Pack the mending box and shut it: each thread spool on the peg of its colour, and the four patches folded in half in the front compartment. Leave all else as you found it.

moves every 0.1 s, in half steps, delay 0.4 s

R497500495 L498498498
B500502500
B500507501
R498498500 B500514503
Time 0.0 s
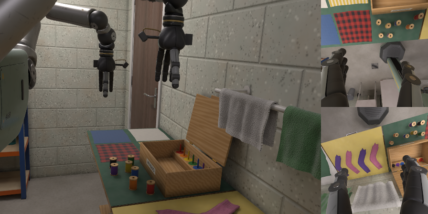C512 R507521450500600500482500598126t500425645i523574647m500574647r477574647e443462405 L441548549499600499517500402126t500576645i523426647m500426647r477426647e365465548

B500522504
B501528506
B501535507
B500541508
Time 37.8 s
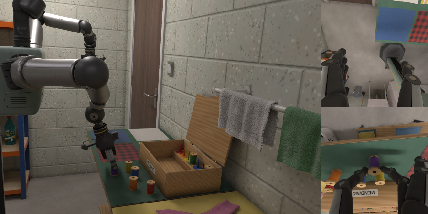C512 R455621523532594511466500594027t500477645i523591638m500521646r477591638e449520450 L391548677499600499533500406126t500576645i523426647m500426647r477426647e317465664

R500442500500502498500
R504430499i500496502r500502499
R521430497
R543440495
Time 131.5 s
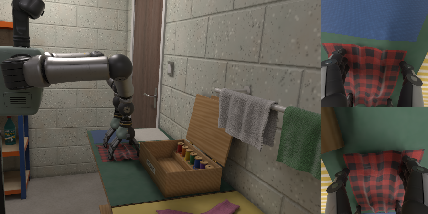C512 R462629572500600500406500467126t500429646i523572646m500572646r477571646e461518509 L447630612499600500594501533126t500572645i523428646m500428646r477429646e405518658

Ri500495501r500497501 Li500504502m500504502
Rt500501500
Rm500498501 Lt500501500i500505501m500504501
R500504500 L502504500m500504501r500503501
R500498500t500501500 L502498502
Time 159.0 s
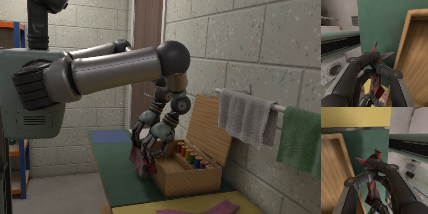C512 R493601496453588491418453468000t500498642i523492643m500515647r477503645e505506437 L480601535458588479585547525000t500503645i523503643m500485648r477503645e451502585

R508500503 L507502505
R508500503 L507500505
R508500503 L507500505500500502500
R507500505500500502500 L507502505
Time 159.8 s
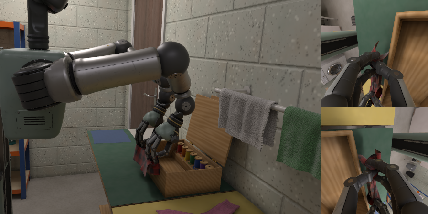C512 R497601499453588492418453468000t500498642i523492643m500515647r477503645e505506440 L484602538457588478584548525000t500503645i523503643m500485648r477503645e453503583

R508500503 L507500505500500500500
R508500503502500500500t500508496 L507502505
R508500503 L508502503498500500500
R508500503 L508502503
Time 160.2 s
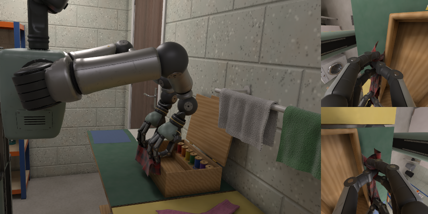C512 R500601500452587492418452468000t500498642i523492643m500515647r477503645e504507443 L486603539457588478585548524000t500503645i523503643m500485648r477503645e453503582

R507500505 L507502505500500502500
R507502505500500502500 L507502505500500502500
R508502503 L508500503
R508502503 L508500503
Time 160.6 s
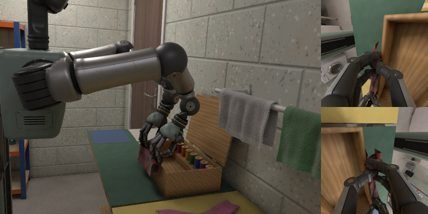C512 R502602501452587492418452468000t500498642i523492643m500515647r477503645e504507445 L488603541457587477585548524000t500503645i523503643m500485648r477503645e454504581

R508500503 L508502503500500500500
R508502501500500502500 L508504503500500502500
R508502501 L508502503
R508504501500498502500 L508502503500500502500
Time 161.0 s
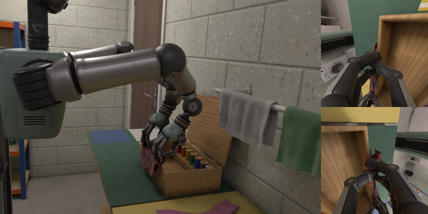C512 R504602503451587492419451468000t500498642i523492643m500515647r477503645e503507448 L491604542456587476584549524000t500502645i523503643m500485648r477503645e456504579

R508502501 L508504503500500502500
R508502501498500502500 L508504503500500502500
R508502503 L508504503500500502500
R508504503499500504500 L508506503499500504500
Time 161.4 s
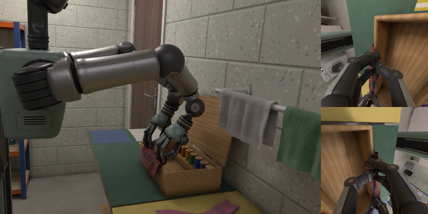C512 R506603504450586492420450467000t500498642i523492643m500515647r477503645e502508452 L493604543455586476584550523000t500502645i523503643m500485648r477503645e458505576

R508504501 L508506503
R508504501500500502500 L506506501500500502500
R506504501500500502500 L506504501
R506504501 L506504501500500502500
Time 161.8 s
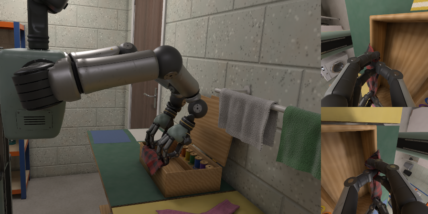C512 R508604505449585491420449468000t500498642i523492643m500515647r477503645e501509456 L495605544454585476583552523000t500502645i523503643m500484648r477503645e460506572

R506504501500500502500 L506506503
R504506501e490504523 L504508501
R502508500e491504519 L504508501500500500500
R502508500e491508519 L502508500
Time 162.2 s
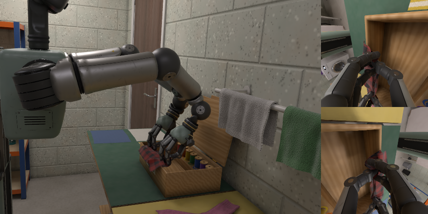C512 R511605505447584490422447468000t500498642i523492643m500515647r477503645e500511460 L497607544452584475582553523000t500502645i523504643m500484648r477503645e462508568

R504508501500500500500 L502506500500500502500
R504508499 L504508501
R502510498 L502510500
R500510498500500500500 L500510500
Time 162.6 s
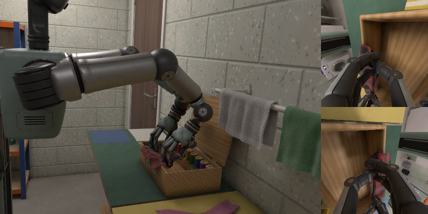C512 R512607506446583490422446468000t500498642i523492643m500515647r477503645e498511463 L499609545451584475581554522000t500502645i523504643m500484648r477504645e463510565

R498510500 L500510500
R500508500 L500508500
R500510498t500508496 L500508502500500500500
R500510498500500502500 L500510500
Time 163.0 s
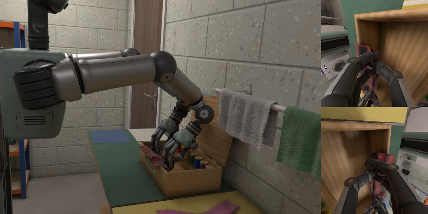C512 R513609506446583490423445468000t500498642i523492643m500515647r477503645e498514465 L500611545450583475581555522000t500502645i523504643m500484648r477504645e465512563

R500510498 L498510500
R500508498 L498510500
R498508498 L500510500
R500510500 L500510500500500502500
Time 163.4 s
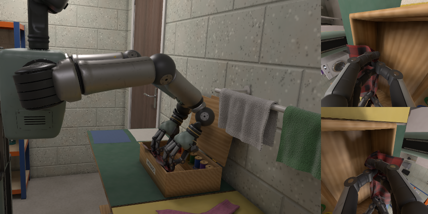C512 R514611507445583490423445468000t500499642i523492643m500515647r477503644e497516467 L501613546450583475581555522000t500502645i523504643m500484648r477504645e466514561

R500508498 L498508500
R498506498 L498506500e507522483
Le504516487
hold
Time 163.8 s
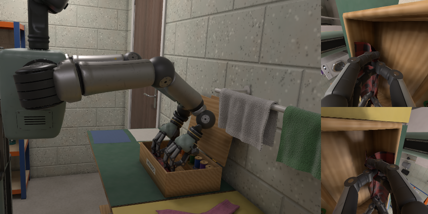C512 R515614507445583490423445468000t500499642i523492643m500516647r477503644e497518468 L502615546450583475580555522000t500502645i523504643m500484648r477504645e466517559

hold
hold
hold
hold
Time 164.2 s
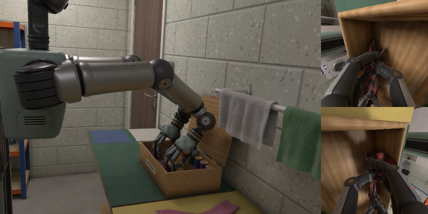C512 R515615507445583490423445468000t500499642i523492643m500516647r477503644e497519469 L502617546449582475580556522000t500502645i523504643m500484648r477504645e467519558

R497500495
hold
hold
hold
L496500499
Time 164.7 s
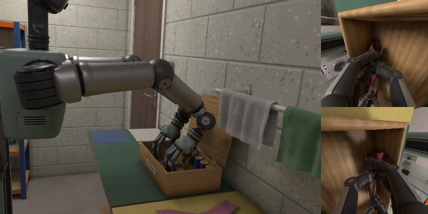C512 R515615507445583490423445468000t500499642i523492643m500516647r477503644e497519469 L502616546449582475580556522000t500502645i523504643m500484648r477504645e467519558

R500500498 L498502500500500498500
R502502498501500496500 L502502500501500496500
R504504501 L504504503501498494500
R506502501501502494500 L504504503503498494500
R506504501501502494500 L504504503503500496500
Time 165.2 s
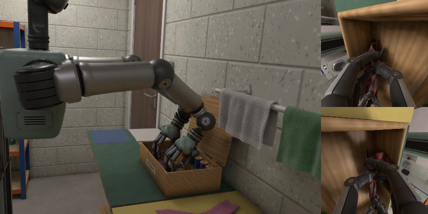C512 R515615507445583490423445468000t500499642i523492643m500516647r477503644e497519469 L502617546450583475580555522000t500502645i523504643m500484648r477504645e467519559

R506504499503502494500m500490497 L504504501503500496500
R506504499503500496500 L504504501501500494500
R506504499501500494500 L504504503501500494500
R504504501501500494500 L503506505503498494500
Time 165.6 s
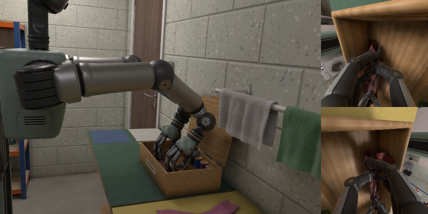C512 R517616507448585490421448468000t500499642i523492643m500516647r477503645e497519468 L504618547453585475582552523000t500502645i523504643m500484648r477504645e467519560

R504504501503502494500 L504506503503498494500
R506504501 L504504501
R506504499501500494500 L504504501501500496500
R506504501501500494500 L506504503503500494500
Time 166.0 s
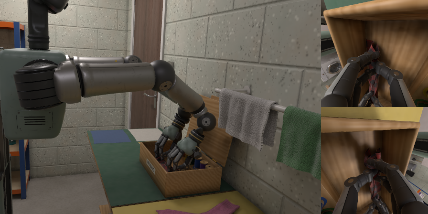C512 R519618508451587491419451467000t500499642i523492643m500516647r477503644e498520467 L506619547456587476584549524000t500502645i523504643m500484648r477504645e466520562

R506504501503502494500 L504504503503498492500
R504504499503500492500 L504504503503498492500
R504504499503500492500 L504504503503500492500
R506504499503502492500 L506502503504500490500
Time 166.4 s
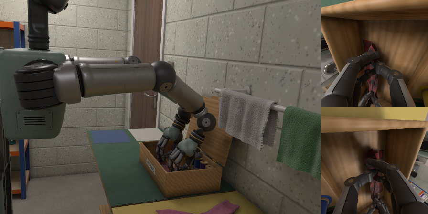C512 R521619509454589493417454467000t500499642i523492643m500516647r477503644e498520466 L508621548459588477586546524000t500502645i523504643m500484648r477504645e466520563

R506504499502502490500 L506502503504498490500
R506502499502500490500 L506504503504498490500
R504502501504500490500e506508489 L504504503504500490500
R506502501504502490500 L506502503504500490500
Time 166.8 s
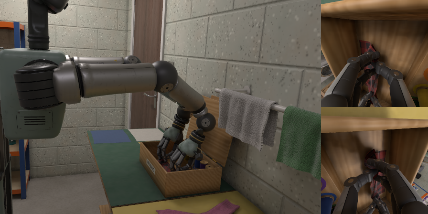C512 R523620509459591495415460467000t500499642i523492643m500516647r477503644e500520463 L510622548465591479588540526000t500502645i523504643m500484648r477504645e465519566

R506504499504502490500 L506502503504498490500
R506502501504502489500 L506504503504498490500
R506502501504502489500 L506502503504498489500
R508502501504500490500 L506502503504498489500
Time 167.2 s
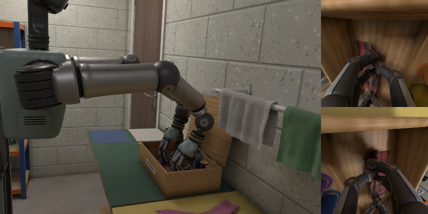C512 R525622510465594497412466467000t500499642i523492643m500516647r477503645e501520460 L512623549471594481590533527000t500502645i523504643m500484648r477504645e463519570

R508502499504500490500 L506502503504498490500
R504502501504502490500 L506502503503500492500
R502500500503502494500 L504502501503500494500
L500500500
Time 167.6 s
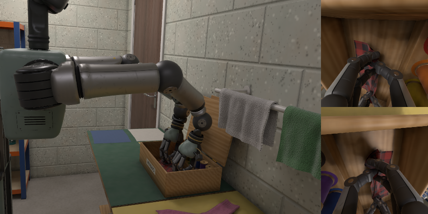C512 R527623511472596500409474467000t500499642i523492643m500516647r477503645e503519456 L514624550479596483592525529000t500502645i523504643m500485648r477504645e461518575

R500498498500500498500 L498498500500500498500
hold
hold
hold
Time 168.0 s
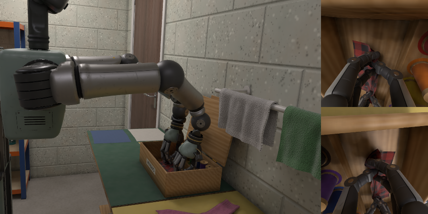C512 R528623511477597502408479467000t500499642i523492643m500516647r477503645e504519454 L515625550483597484593521530000t500502645i523504643m500484648r477504645e460518576

R496498497502500498500t500503498i500506502m500493498r500501500 L496498499500498498500t500492494i500495501m500510496r500498500
R496498497503500496500t500489502i500514503m500501499r500512502 L496498499503498494500t500508499i500484503m500500498r500486502
R496498497503500494500t500478503i500527503m500508499r500520502 L496498499503500494500t500518500i500480503m500492499r500474502
R496498499503500492500t500476503i500522502m500510500r500519502 L498498500503500492500t500524500i500476502m500490499
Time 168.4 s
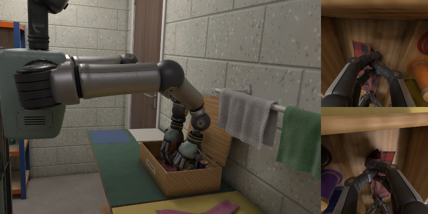C512 R528623511477597502408479467000t500499642i523492643m500516647r477503645e504519453 L515625550483597484593521529000t500502645i523504643m500485648r477504645e460518577

R496498497504502490500 L498498500504500490500t500520501i500483501m500491500r500483501
R496498497504502490500i500512500r500506500 L496496499504498490500
R498496498504500490500i500508500 L496496497503498492500t500505500r500496500e494504511
R498496500503500492500 L498498498501500492500t500502500
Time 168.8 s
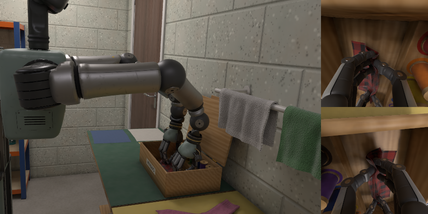C512 R528623511481598504407483466020t500483645i523513646m500521646r477519647e505518450 L515625550488598486594516530018t500515644i523485646m500479647r477484647e458517579

R498498500503500494500 L498500498501500494500
R498498500501500496500 L498498500501500494500
R498498498501500496500
hold
